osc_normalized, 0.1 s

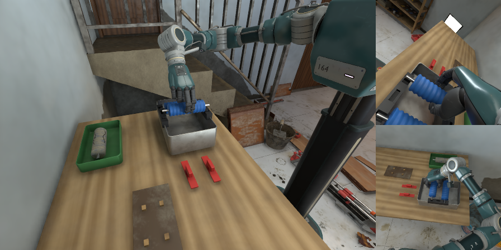R 499 -153 137, 0 1 -100, -1 100 1, 38, tips 15 21 124, 24 74 126, 7 74 125, -10 42 56, -22 42 51. Camera 646 363 432, -23 -79 -57, -96 29 -1

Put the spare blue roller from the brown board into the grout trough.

[0.001, -0.001, -0.030, 0.000, 0.000, 0.000, 0.52, 0.000, 0.000, 0.000, 0.000, 0.000, 0.000, 0.000, 0.000, 0.000, 0.000, 0.000, 0.000, 0.000, 0.000, 0.000]
